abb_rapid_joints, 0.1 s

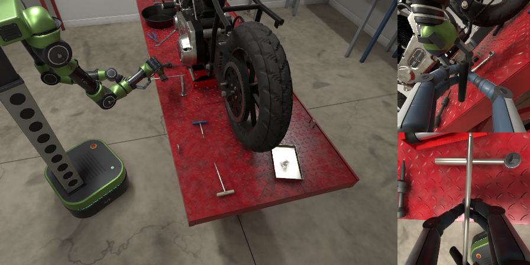R joints -1 17 88 37 -65 108, 684 -155 804, 38 -1 -92, -45 -88 -18, 0, tips 0 -4 144, 12 6 146, -12 7 146. L joints -27 0 85 51 -36 -18, 583 -111 818, 84 -54 9, -27 -54 -80, 10, tips 0 14 144, 12 -14 146, -12 -14 146. Torso joints 558. Base. Camera -165 -1317 1906, 47 46 -76, 72 -70 2
T_ROB_R: MoveAbsJ [-0.7,16.6,87.6,37.5,-64.7,107.9], vmax, fine, tool0;
T_ROB_R: g_MoveTo 0.0;
T_ROB_R: Set_thumb [0.0,-3.8,144.4];
T_ROB_R: Set_index [11.5,6.3,146.0];
T_ROB_R: Set_middle [-11.5,7.1,146.2];
T_ROB_L: MoveAbsJ [-27.4,0.0,84.7,51.1,-36.2,-17.9], vmax, fine, tool0;
T_ROB_L: g_MoveTo 10.5;
T_ROB_L: Set_thumb [0.0,13.7,143.8];
T_ROB_L: Set_index [11.5,-14.1,145.6];
T_ROB_L: Set_middle [-11.5,-13.7,145.9];
Set_torso [558.0];
Set_base [0.0,0.0,0.0];

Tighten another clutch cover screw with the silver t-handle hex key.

T_ROB_R: MoveAbsJ [-0.3,12.7,93.0,40.2,-63.8,104.9], vmax, fine, tool0;
T_ROB_R: Set_thumb [0.0,-2.3,143.7];
T_ROB_R: Set_index [11.5,4.6,145.3];
T_ROB_R: Set_middle [-11.5,6.7,145.9];
T_ROB_L: MoveAbsJ [-28.7,-6.0,92.8,46.5,-36.3,-11.9], vmax, fine, tool0;
T_ROB_L: g_MoveTo 0.1;
T_ROB_L: Set_thumb [0.0,-5.5,134.5];
T_ROB_L: Set_index [11.5,3.1,138.3];
T_ROB_L: Set_middle [-11.5,4.4,138.1];
